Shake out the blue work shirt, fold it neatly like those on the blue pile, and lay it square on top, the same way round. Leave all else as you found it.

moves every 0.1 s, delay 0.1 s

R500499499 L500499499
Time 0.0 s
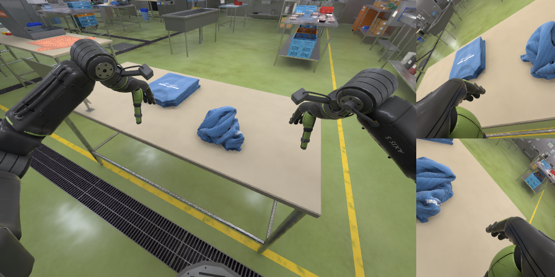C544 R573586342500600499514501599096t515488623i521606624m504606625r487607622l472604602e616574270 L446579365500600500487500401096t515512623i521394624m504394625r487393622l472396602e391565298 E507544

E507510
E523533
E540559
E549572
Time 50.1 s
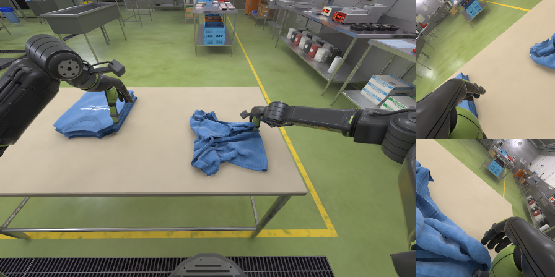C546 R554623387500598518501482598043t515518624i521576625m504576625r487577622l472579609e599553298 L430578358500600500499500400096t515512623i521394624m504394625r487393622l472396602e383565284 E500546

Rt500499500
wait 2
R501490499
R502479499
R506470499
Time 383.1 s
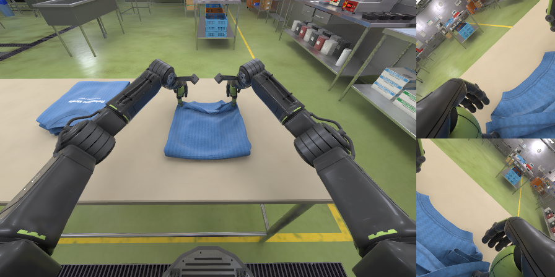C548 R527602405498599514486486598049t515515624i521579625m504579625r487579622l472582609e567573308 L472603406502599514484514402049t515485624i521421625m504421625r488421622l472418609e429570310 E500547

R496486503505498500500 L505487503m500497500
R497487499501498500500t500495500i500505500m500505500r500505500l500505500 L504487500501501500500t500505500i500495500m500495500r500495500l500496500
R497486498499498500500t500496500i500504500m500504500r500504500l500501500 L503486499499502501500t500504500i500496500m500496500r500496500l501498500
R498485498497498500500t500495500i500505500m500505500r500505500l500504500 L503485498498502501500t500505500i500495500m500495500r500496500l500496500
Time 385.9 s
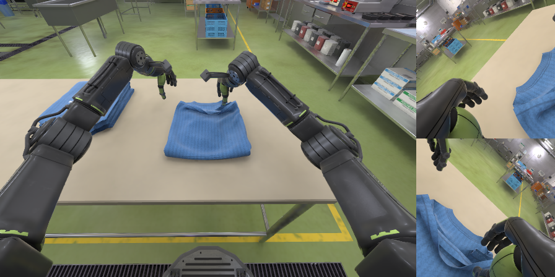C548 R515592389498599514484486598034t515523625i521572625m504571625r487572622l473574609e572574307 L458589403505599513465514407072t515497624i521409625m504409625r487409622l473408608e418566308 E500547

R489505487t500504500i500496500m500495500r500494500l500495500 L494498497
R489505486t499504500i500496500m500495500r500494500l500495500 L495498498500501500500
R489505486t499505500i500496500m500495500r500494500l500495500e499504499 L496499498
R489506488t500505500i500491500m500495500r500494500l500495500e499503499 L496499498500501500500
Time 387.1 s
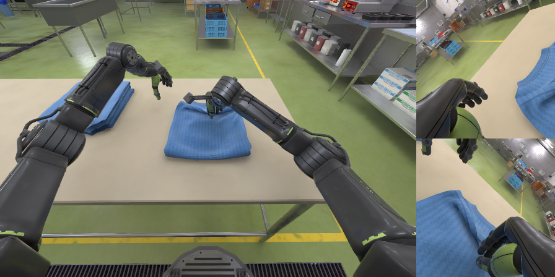C548 R504604377498599514484486598000t515539625i521553626m504552625r487552621l472554609e569581305 L453589402506599513462514409072t515497624i521409625m504409625r487409622l473408608e415567307 E500547

R499510499t501515494i500492497m500496498
Rt503525489i499487495m500493497r500496500l500496500
Rt504530484i498483492m501492496
Rt504528485
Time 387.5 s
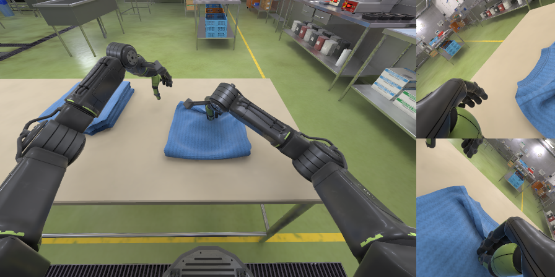C548 R503608377498599514484486598000t515546623i522553626m504549624r487549621l472551610e569584304 L453589402506599513462514409072t515497624i521409625m504409625r487409622l473408608e415567307 E500547

hold
R501501500t503520488i494488494m500493496
R501504501t503516491i495492496
R500504505t502514492
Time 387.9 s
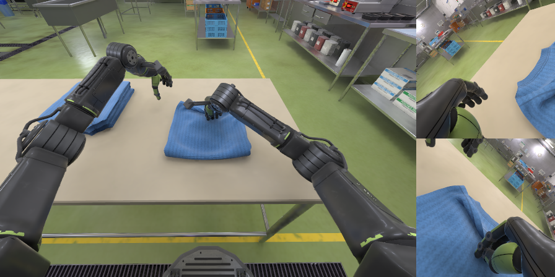C548 R503608378498599514484486598000t516558617i525545622m504548623r487547621l472549609e569584304 L454589402506599513462514409072t515497624i521409625m504409625r487409622l473408608e415567307 E500547

R500502511t503512493m501495498
R501500515i496491496
R500499517
R500498517i498489495
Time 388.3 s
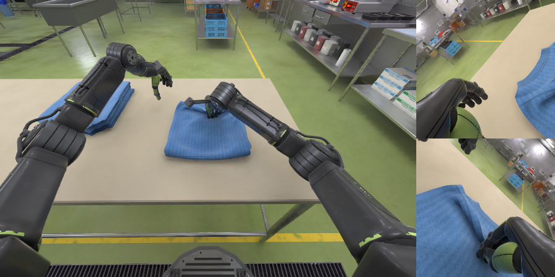C548 R503610383498599513484486598000t513559617i520547623m504548624r487547621l472549609e567583305 L454589402506599513462514409072t515497624i521409625m504409625r487409622l473408608e415567307 E500547

R501498517
R501499517t506512493
R501499517
R500498517
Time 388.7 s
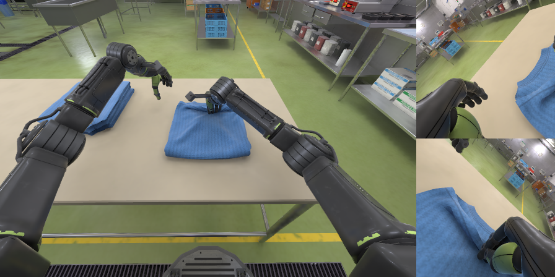C548 R503610391498599513484487598000t513559617i519545622m503548624r487547621l472549609e562580307 L454589402506599513462514409072t515497624i521409625m504409625r487409622l473408608e415567307 E500547

R501498517
R501498517
R501498516
R501498515
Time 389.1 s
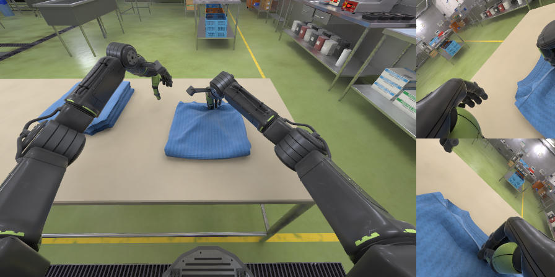C548 R503610399498599513484487598000t513559617i519545622m503548624r487547621l472549609e556576308 L454589402506599513462514409072t515497624i521409625m504409625r487409622l473408608e415567307 E500547

R500498514
R500499511
R501498510e487486502
R502497507e490486503
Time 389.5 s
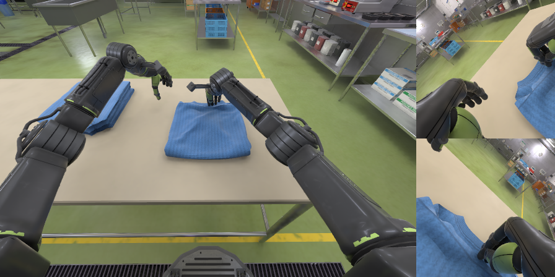C548 R503610405498599513484487598000t513559617i519545622m503548624r487547621l472549609e549572310 L454589402506599513462514409072t515497624i521409625m504409625r487409622l473408608e415567306 E500547

R502495505e492487502
R502491503e494488501
R504487503e495487502
R505483502t505510494i500492496m501495497r500504500l501503500e498485502
